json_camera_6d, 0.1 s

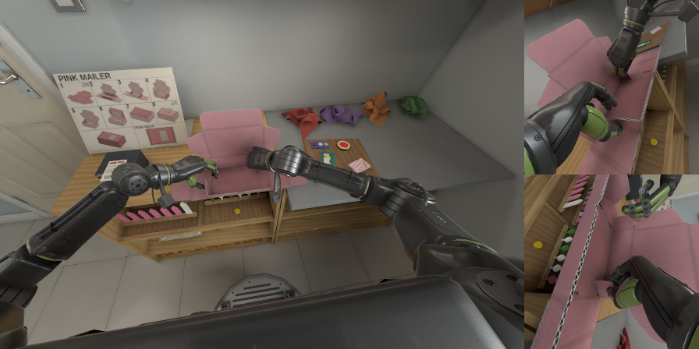R -5 -36 664, 15 0 99, -97 -20 14, 0, tips 13 44 121, 20 57 124, 4 54 122, -10 43 56, -22 42 51. L -178 18 594, 27 40 88, -64 75 -15, 36, tips 14 -18 125, 24 -69 125, 7 -69 125, -10 -41 65, -22 -39 59. Base. Head -8 52. Camera 542, 0 -62 -79
{"right": {"position": [-0.005, -0.036, 0.664], "rotation": [-0.194, 0.981, 0.026, -0.970, -0.196, 0.144], "gripper": 0.000, "thumb": [0.013, 0.044, 0.121], "index": [0.020, 0.057, 0.124], "middle": [0.004, 0.054, 0.122], "ring": [-0.010, 0.043, 0.056], "little": [-0.022, 0.042, 0.051]}, "left": {"position": [-0.178, 0.018, 0.594], "rotation": [0.722, 0.521, -0.456, -0.639, 0.755, -0.148], "gripper": 0.036, "thumb": [0.014, -0.018, 0.125], "index": [0.024, -0.069, 0.125], "middle": [0.007, -0.069, 0.125], "ring": [-0.010, -0.041, 0.065], "little": [-0.022, -0.039, 0.059]}, "base": [0.000, 0.000, 0.000], "head": [-0.141, 0.906]}

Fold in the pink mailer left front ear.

{"right": {"position": [-0.005, -0.030, 0.671], "rotation": [-0.193, 0.981, 0.013, -0.969, -0.192, 0.152], "gripper": 0.000, "thumb": [0.021, 0.075, 0.102], "index": [0.020, 0.039, 0.116], "middle": [0.005, 0.039, 0.113], "ring": [-0.010, 0.044, 0.055], "little": [-0.021, 0.041, 0.051]}, "left": {"position": [-0.156, 0.017, 0.595], "rotation": [0.779, 0.499, -0.379, -0.584, 0.798, -0.149], "gripper": 0.035, "thumb": [0.015, -0.021, 0.125], "index": [0.023, -0.070, 0.125], "middle": [0.007, -0.070, 0.125], "ring": [-0.010, -0.040, 0.066], "little": [-0.021, -0.039, 0.058]}, "base": [0.000, 0.000, 0.000], "head": [-0.141, 0.906]}
